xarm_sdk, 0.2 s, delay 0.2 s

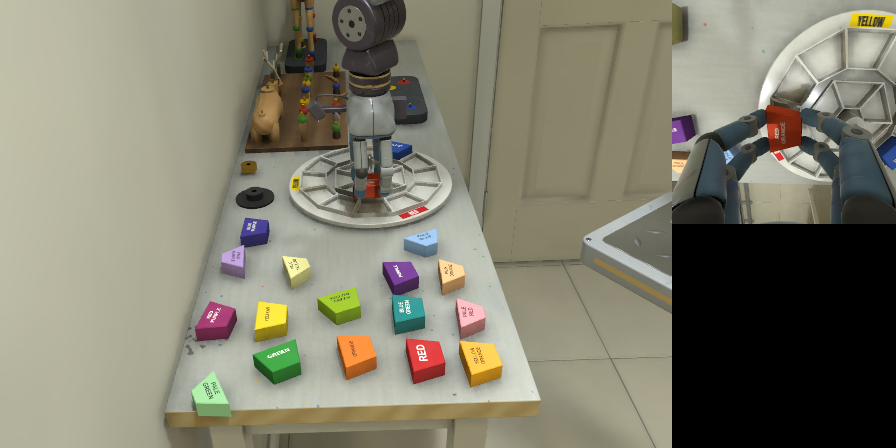R 728 163 65, 1 1 -100, 86 -50 0, 33, tips 18 -24 146, 18 25 146, -18 24 146, -18 -23 146. Base. Camera 14 685 550, 71 -45 -54, -56 -83 -5
arm.set_servo_cartesian([727.7, 163.2, 64.8, 179.8, -0.6, 59.7])
arm.set_gripper_position(222)
arm.move_thumb(18.4, -23.8, 145.9)
arm.move_index(18.4, 25.1, 146.1)
arm.move_middle(-18.4, 24.5, 145.9)
arm.move_ring(-18.4, -23.3, 146.0)
base.move(0.0, 0.0, 0.0)

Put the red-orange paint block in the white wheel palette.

arm.set_servo_cartesian([727.6, 161.2, 47.8, 179.6, -0.6, 56.0])
arm.set_gripper_position(120)
arm.move_thumb(18.4, -13.0, 142.4)
arm.move_index(18.4, 9.7, 141.4)
arm.move_middle(-18.4, 9.4, 141.5)
arm.move_ring(-18.4, -10.3, 142.0)
